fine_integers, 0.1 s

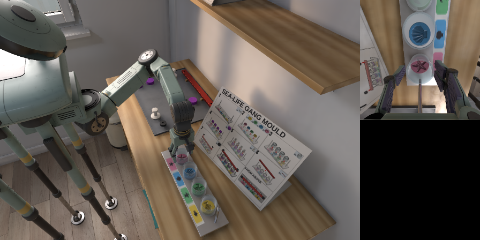R 536 -239 69, 0 0 -100, -100 1 0, 68. Base. Camera 308 -754 853, 27 64 -72, 92 -40 -1
53634,-23910,6864,22102,-22312,47,6780,0,0,0

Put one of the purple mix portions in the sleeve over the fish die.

53648,-23753,8313,22105,-22308,45,6783,5,2,0
